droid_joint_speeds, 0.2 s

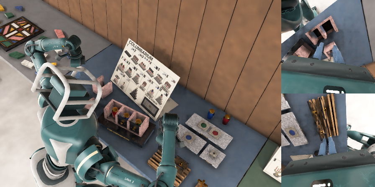R joints 137 64 -115 116 -65 97 -56, 366 -284 157, 0 0 -100, -96 -27 0, 5. L joints 169 78 -119 132 -44 115 32, 216 304 220, 0 0 -100, 49 87 0, 31. Torso joints 257. Base. Camera -144 -752 1308, 39 53 -75, 83 -56 4

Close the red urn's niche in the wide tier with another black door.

[0.31, -0.24, 0.05, -0.28, 0.34, 0.24, -0.01, 1.00, 0.00, -0.01, 0.00, -0.01, 0.00, 0.00, 0.00, 0.72, -0.003, 0.000, 0.000, 0.00]
